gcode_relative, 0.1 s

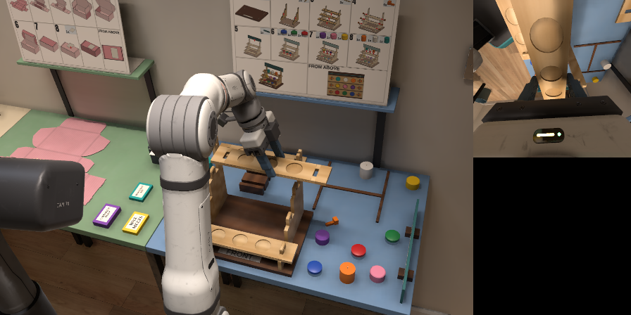R 495 -189 260, -14 -32 -94, 91 -42 1, 58. Base. Camera -417 -141 1090, 75 4 -66, -4 -99 -11

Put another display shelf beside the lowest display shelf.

G91 G1 X-3.9 Y16.0 Z-17.6 A-0.1 B-0.1 C0.7 S47.8
